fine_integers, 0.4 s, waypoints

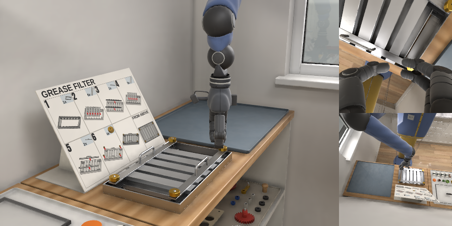R 540 -7 77, 0 0 -100, 48 -88 0, 26, tips 0 -25 159, 15 23 160, -15 23 160. Base. Camera 56 973 488, 54 -80 -28, -83 -56 -1
53957,-747,7686,30403,7814,64,2582,0,-2509,15880,1517,2315,15995,-1517,2331,15994,0,0,0

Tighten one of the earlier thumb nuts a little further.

54408,-5739,6486,29180,11496,44,2665,0,-2564,15881,1517,2422,16076,-1517,2420,16076,5,12,9
